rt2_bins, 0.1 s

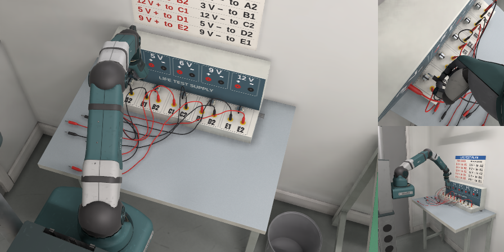R 677 235 146, 11 63 -77, 4 -78 -63, 0, tips 19 35 106, 19 55 108, 7 45 63. Base. Camera -316 -374 1517, 52 20 -83, 36 -93 0

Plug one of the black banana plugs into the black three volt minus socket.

0 133 128 129 130 121 128 254 128 128 128 128 128 128 128 128 128 128 128 128
